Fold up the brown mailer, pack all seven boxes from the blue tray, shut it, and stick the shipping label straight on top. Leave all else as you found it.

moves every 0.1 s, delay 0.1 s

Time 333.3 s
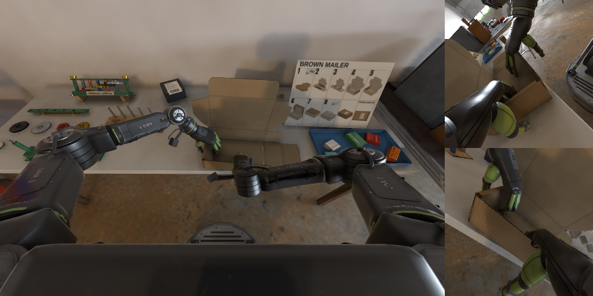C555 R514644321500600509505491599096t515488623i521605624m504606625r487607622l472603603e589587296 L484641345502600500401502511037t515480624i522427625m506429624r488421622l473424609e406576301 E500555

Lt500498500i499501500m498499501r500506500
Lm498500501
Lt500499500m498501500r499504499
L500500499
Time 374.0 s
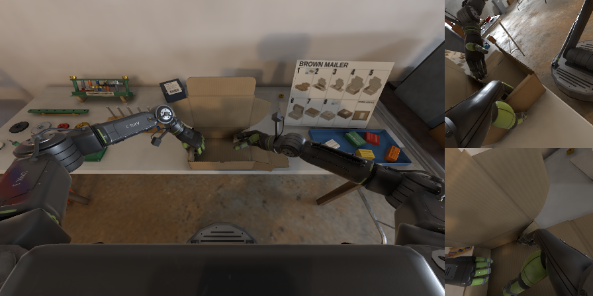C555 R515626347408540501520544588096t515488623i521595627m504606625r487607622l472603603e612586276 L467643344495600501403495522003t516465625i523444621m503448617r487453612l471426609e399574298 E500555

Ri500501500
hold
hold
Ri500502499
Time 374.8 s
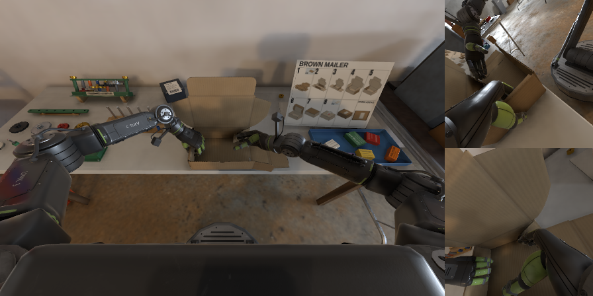C555 R515626347408540501520544588096t515488623i521597627m504606625r487607622l472603603e612586276 L467643344495600501403494522003t516465625i523444621m503448617r487453612l471426609e399574298 E500555

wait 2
Ri500501500
hold
Ri500502499
Ri500503499
Ri500502499
Ri500502499
hold
Ri500501500e498508495
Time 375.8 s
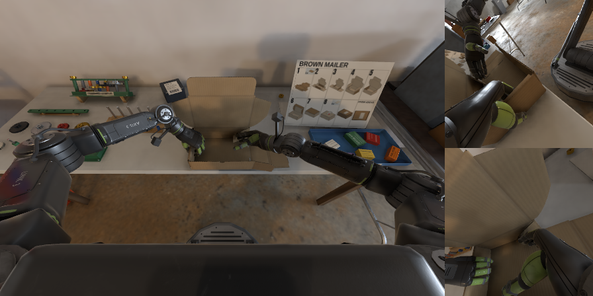C555 R515626347408540501520544588096t515488623i521599625m504606625r487607622l472603603e612586276 L467643344495600501403494522003t516465625i523444621m503448617r487453612l471426609e399574298 E500555

Ri500500501e495518490
Ri500498501e492522487
Re490523487
Re489524486
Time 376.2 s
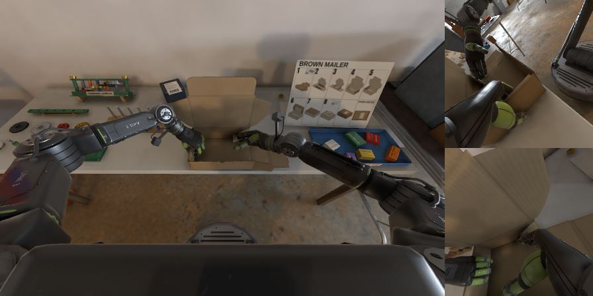C555 R515626347408540501520544588096t515488623i520598626m504606625r487607622l472603603e609594271 L467643344495600501403494522003t516465625i523444621m503448617r487453612l471426609e399574298 E500555

Ri501500500e487525486
Re484525486
Re482525486
Re479524486
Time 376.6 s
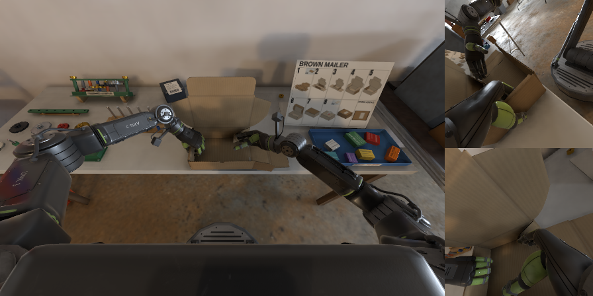C555 R516626347408540501520544588096t515488623i521597626m504606625r487607622l472603603e602605265 L467643344495600502403495522003t516465625i523444621m503448617r487453612l471426609e399574298 E500555

Re476524486
Re475523487 Lt499491498i499498502m500495505r500498503l501503500
R506500494500497500500i500501500e491511489 Lt500482494i498495503m501491508r501488509l501512500
R515499488500492500500e511496492 Lt502471487i498502500m501494505r501490507
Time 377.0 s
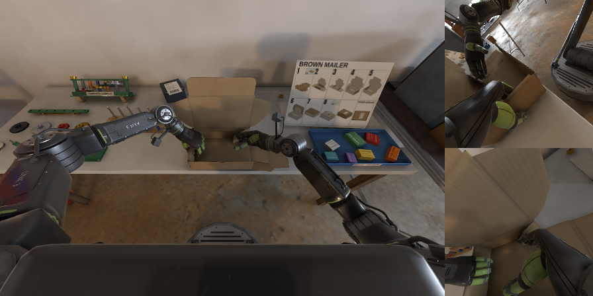C555 R516626347408540501520544588096t515488623i521597626m504606625r487607622l472603603e594613261 L467643344495600502403495522004t516465625i523444621m503448618r487452613l471427609e399574298 E500555

R524499487500487500500 Lt503467484i498509497m501500500r501494504
R529500489500485500500i500504499 Lt503470485i499512496m500504498
R532499493500484500500i500507498 Lt503471486i499511497r500501500
R533499496500484500500i500507498 Lm500503499r500502499
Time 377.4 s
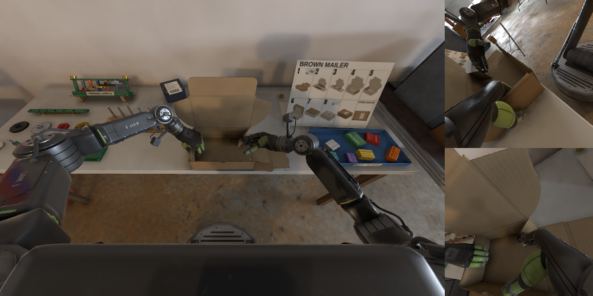C555 R527627341410540483502544590096t515488623i521599626m504606625r487607622l472603603e603607259 L467643344495600501402495521004t516460624i521440623m504442623r488442621l472438609e399574297 E500555

R533499493502487500500i500505499 Lr500501500
R533500486503491500500
R530501478504496499500
R528501473505499499500
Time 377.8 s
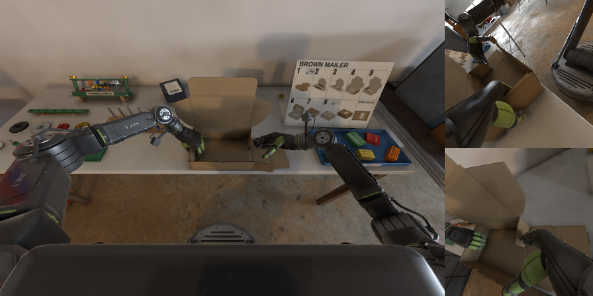C555 R540627337414541469488542590096t515488623i521605624m504606625r487607622l472603603e608603257 L467643343495600501402495521004t515460624i521440623m504442623r488444621l472438609e399574297 E500555

R526501470505500499500 Lr500499500
R525501470504501499500
R524502469504501499500
R523503469505500500500
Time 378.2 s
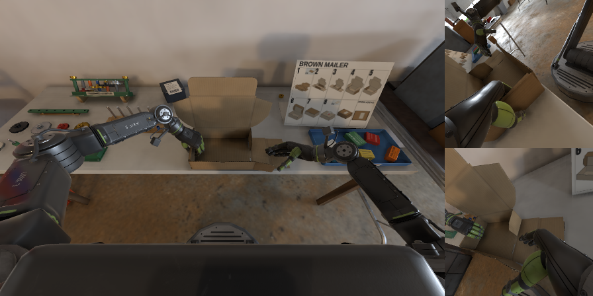C555 R553628323415545473489535593096t515488623i521604625m504606625r487607622l472603603e618596238 L467643344495600501402495521004t515460624i521440623m504442623r488443621l472438609e399574297 E500555

R518503467505500500500
R513502465504500499500 Lt503472487i499512496r500501500
R502502464504500499500
R490503466504501499500
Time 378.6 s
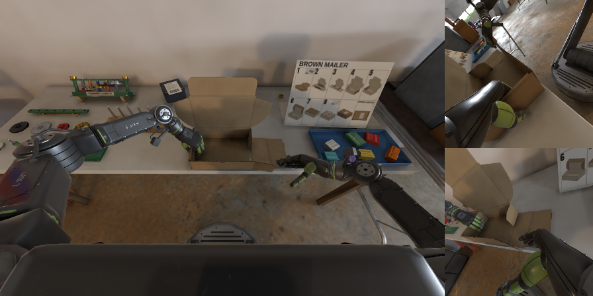C555 R560629309415548477490528596096t515488623i521604625m504606625r487607622l472603603e620590221 L467643344495600501402495521004t515460624i521440623m504442623r488443621l472438609e399574298 E500555

R479504479503501500500
R472503494 Lm500502500r500499500
R478502502 Li500513496
hold
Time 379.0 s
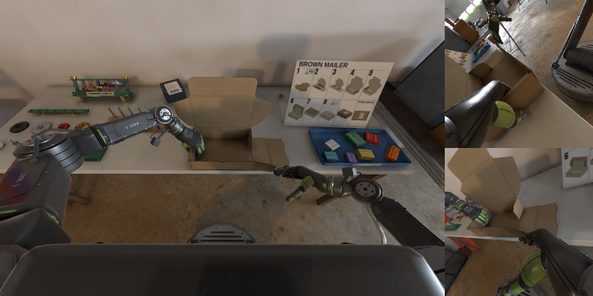C555 R551630302415549480491524597096t515488623i521604625m504606625r487607622l472603603e618591217 L467643344495600501402495521004t515460624i520440623m504442623r488443621l472438609e399574298 E500555

hold
Lr500501500
hold
hold
hold
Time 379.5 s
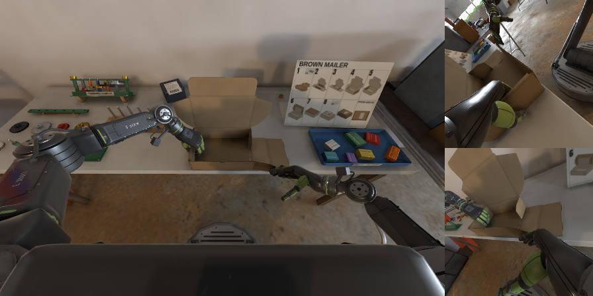C555 R550631302415549480491524597096t515488623i521604625m504606625r487607622l472603603e618592217 L467643344495600501402495521004t515460624i521440623m504443623r488443621l472438609e399574298 E500555

R500501501 Lt503473487r500499500
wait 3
Li499513495r500501500
hold
Li500514494
hold
Lt503473488i499516494r500499500
hold
L500505498500501500500
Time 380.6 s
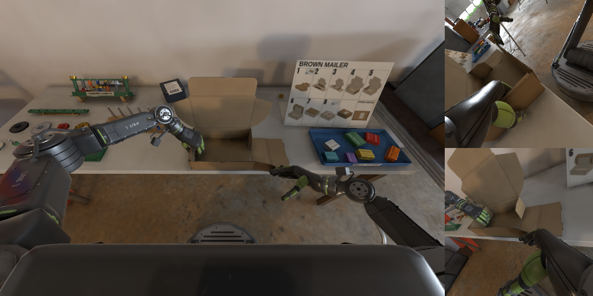C555 R550631302415549480491524597096t515488623i521604625m504606625r487607622l472603603e618592217 L467643344495600501402495521003t516460624i521441623m504443623r488443621l472438609e399574298 E500555

Li500514494r500501500
hold
hold
R496499511 Lt502473488i499516494m500501500r500499500
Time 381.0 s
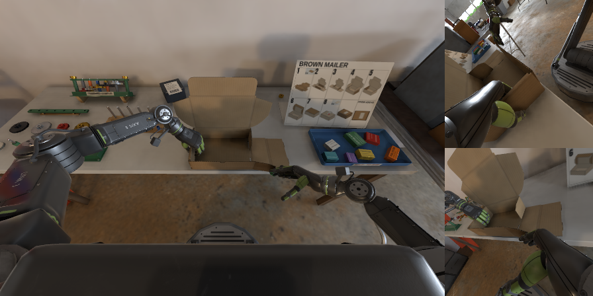C555 R550631302415549480491524597096t515488623i521604625m504606625r487607622l472603603e617592217 L467643344496600501402495522003t516460624i521441622m504443623r488444621l472438609e399574297 E500555

R493498521
R495498522
R499499519m501500500
R500498518501498500500 Li500515494r500501500
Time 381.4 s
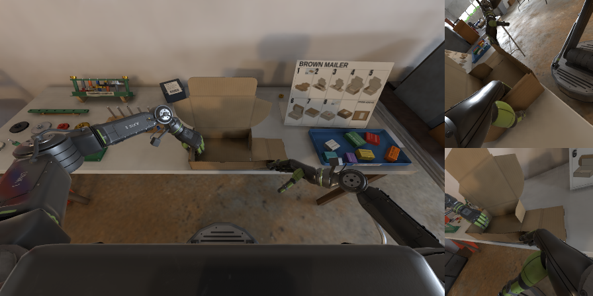C555 R548631310415549480491525597096t515488623i521604625m504606625r487607622l472603603e617595225 L467643344496600501402495522003t515460624i520441623m504443623r488443621l472438609e399574297 E500555

R500498518501496500500
R498498519500495499500
R496498518500494499500i501503499
R493498518500492500500i501504498 Lt502474488r500499500
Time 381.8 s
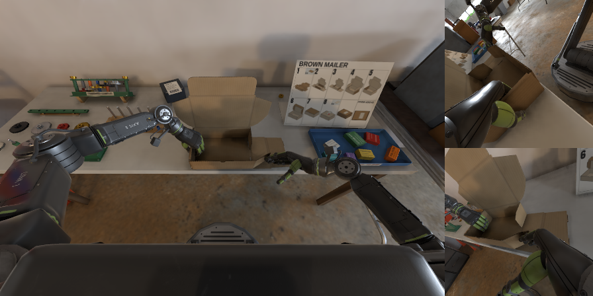C555 R548630318417549473483524596096t515488623i521602625m504606625r487607622l472603603e615599235 L467643344496600501402495522003t515460624i520441623m504443623r488443621l472438609e399574297 E500555

R491498517500491500500i501505498 L500505498
R489498515500491500500i501506498
R487498512500491500500
R486499509501491500500i501507497 Lr500501500
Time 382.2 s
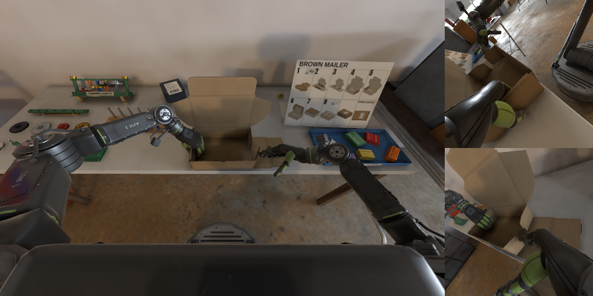C555 R543630324421548462470525592096t515488623i521606624m504606625r487607622l472603603e611602248 L467643344496600501402496522003t515460624i520441623m504443623r488443621l472438609e399574297 E500555

R485499507501491500500
R485499504500492500500
R486499502500491499500i500503499
R486500501500491500500 Li500514494r500499500
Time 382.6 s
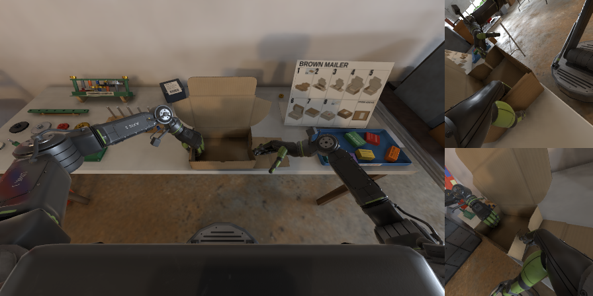C555 R538630326427549451458524587096t515488623i521606624m504606625r487607622l472603603e607604256 L467643344496600501402496522003t515460624i520441623m504443623r488443621l472438609e399574297 E500555

R486499500500491500500
R488499498500491500500 Lt502475489i500516493
R490499497501491500500
R491500496501492500500i501499500 Lr500501500
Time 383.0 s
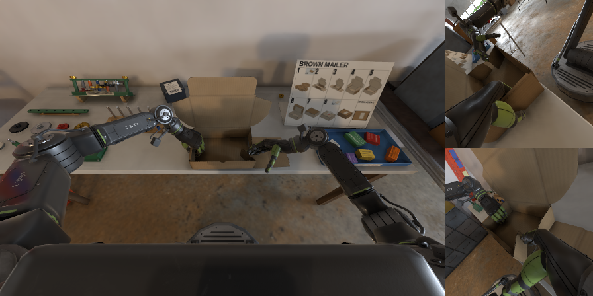C555 R533630325435549442446524581096t515488623i521609623m504606625r487607622l472603603e603605262 L467643343496600501402496522004t515460624i520441622m504443623r488443621l472438609e399574297 E500555

R491500495500492500500
R493500495500493500500i501499500
R495499495500494500500i501499501
R496499495500494500500i500498501 Lt501475489m500500501r500499500
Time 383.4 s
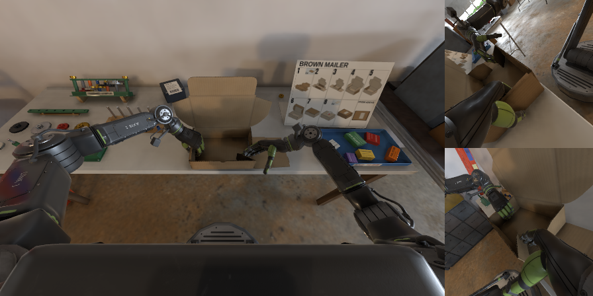C555 R531630323440549436439524576096t515488623i521608623m504606625r487607622l472603603e601606265 L467643343496600501402496522004t515460624i520441622m504443623r488443621l472438609e399574297 E500555

R497499496500495500500
R498500497500496500500
R499500498500497500500
R499499499 Lr500501500
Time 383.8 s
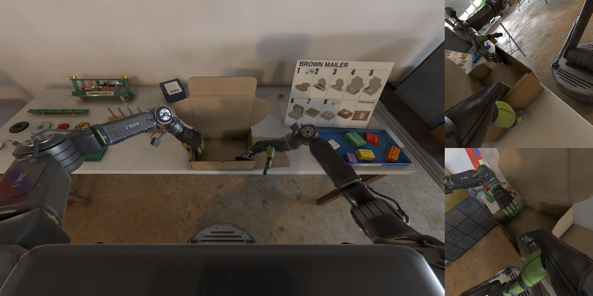C555 R530630322445549432434524571096t515488623i521606624m504606625r487607622l472603603e600606267 L467643343496600501402496522004t515460624i520441622m504443623r488443621l472438609e399574297 E500555

hold
Ri501499500
hold
Lr500499500
Ri500498501
R500499499
R500499498i500496501
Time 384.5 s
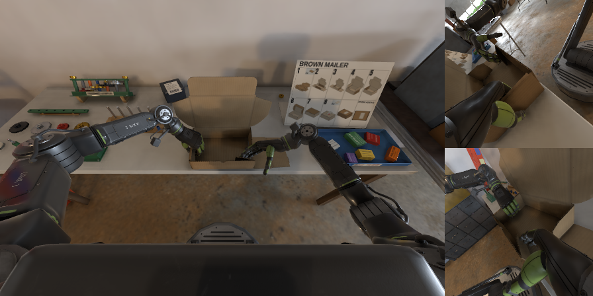C555 R529630322445549432433524571096t515488623i521605624m504606625r487607622l472603603e599606268 L467643343496600501402496522004t515460624i520441622m504443623r488443621l472438609e399574297 E500555

Ri500496501 Lr500501500
Ri500496501
Ri500496501
Ri499495501
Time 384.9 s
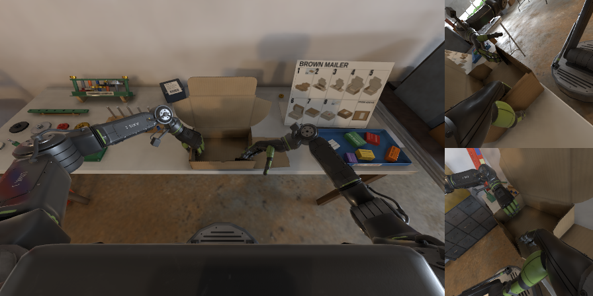C555 R530630321445549432433524571096t515488623i521602625m504606625r487607622l472603603e600606267 L467643343496600501402496522004t515460624i520441622m504443623r488443621l472438609e399574297 E500555

Ri499495501 Li500516494m500499500r500499500
Ri499496501
Ri500496501
Ri500496501 Li500514495r500501500
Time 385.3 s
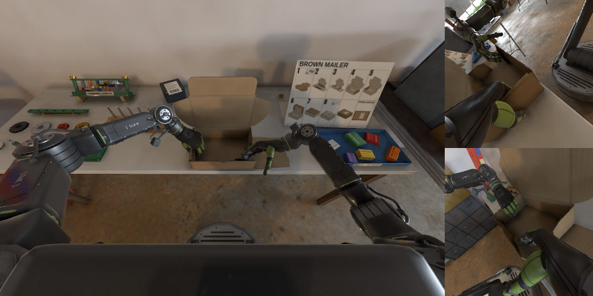C555 R530630321445549432433524571096t515488623i520598626m504606625r487607622l472603603e600606267 L467643344496600501402496522004t515460624i520441623m504442623r488443621l472438609e399574297 E500555

Ri500496501
hold
Lm500501500r500499500
hold
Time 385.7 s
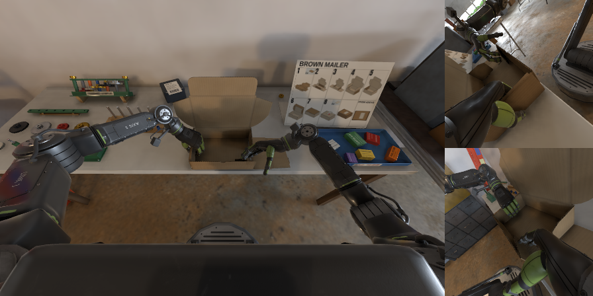C555 R530630321445549432433524571096t515488623i520596627m504606625r487607622l472603603e600606267 L467643344496600501402496521004t516460624i521440623m504442623r488443621l472438609e399574297 E500555

hold
hold
Lr500501500
Ri501499500
hold
hold
Lr500499500
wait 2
Ri500499500
Lr500501500
hold
Ri499499501
Ri499498501
Lt501475489r500499500
Ri500499500
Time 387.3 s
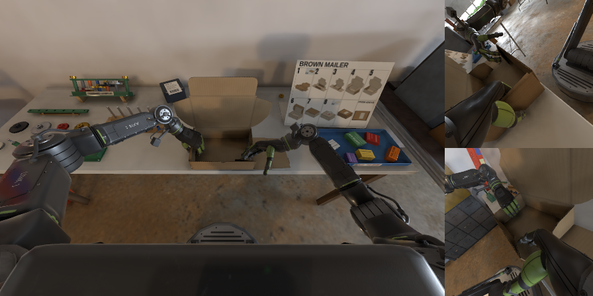C555 R530630321445549432433524571096t515488623i520595627m504606625r487607622l472603603e600606267 L467643344496600501402496521004t516460624i521440623m504442623r488443621l472438609e399574297 E500555

hold
Ri500501500
Lr500501500
hold
Ri500502499
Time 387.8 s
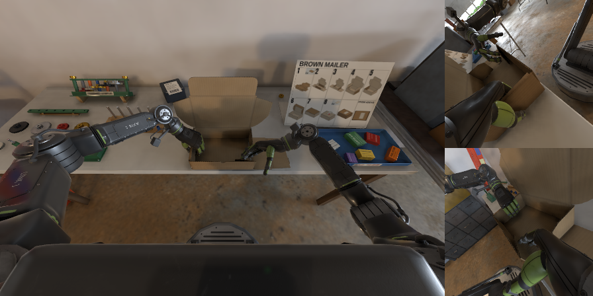C555 R530630321445549432433524571096t515488623i520596627m504606625r487607622l472603603e600606267 L467643344496600501402496521004t516460624i521440623m504442623r488443621l472438609e399574297 E500555

hold
Ri501503499 Lr500499500
hold
hold
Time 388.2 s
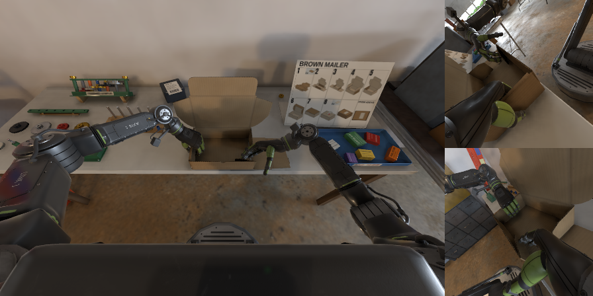C555 R530630321445549432433524571096t515488623i521599626m504606625r487607622l472603603e600606267 L467643344496600501402496521004t516460624i521440623m504442623r488443621l472438609e399574297 E500555

hold
Ri500499500 Lr500501500
hold
R501499500500501500500i500498500
R504498504500505500500i500498501
R508498508500510500500i500498501 Lr500499500
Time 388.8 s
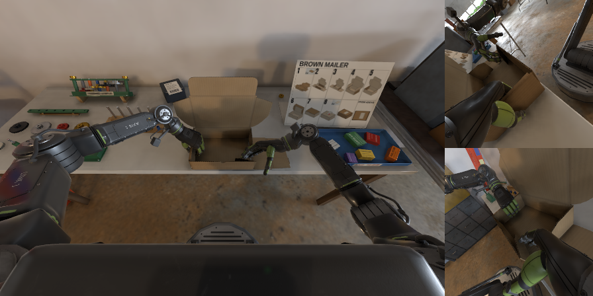C555 R530630322443549434436524573096t515488623i521599626m504606625r487607622l472603603e600606266 L467643344496600501402496521004t516460624i521440623m504442623r488443621l472438609e399574297 E500555

R513498510500513500500i500497501
R516498508500515500500i500497501
R519498503500516500500i500504499
R522499498501515500500i500508498 Lr500501500
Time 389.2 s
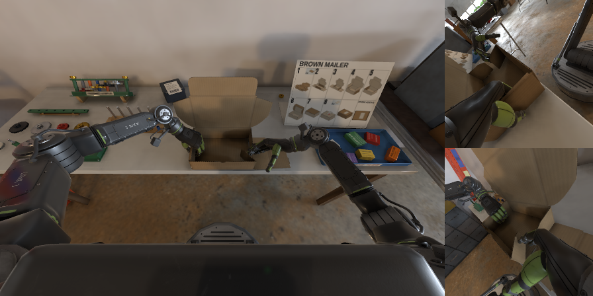C555 R537629326430549448453524585096t515488623i521597627m504606625r487607622l472603603e605605259 L467643344496600501402496521004t516460624i521440623m504442623r488443621l472438609e399574297 E500555

R525500490506512500500i500508498
R526501483510508499500
R525501481513503499500i500502499 L500502497
R523502482515500499500 L500500497i499515494r500499500
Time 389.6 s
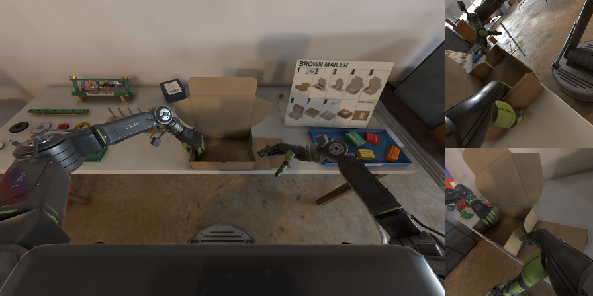C555 R547630321425555464465512593096t515488623i521605625m504606625r487607622l472603603e613601243 L467643344496600501402496521004t516460624i521440623m504442623r488443621l472438609e399574297 E500555

R521503482516499499500 L500500497t501475489i499516493r500501500l500501500
R520504483516498499500i500503499 L500500497500502501500
R519505483516498499500 L500500497
R517506484516498499500 L500500497500502500500
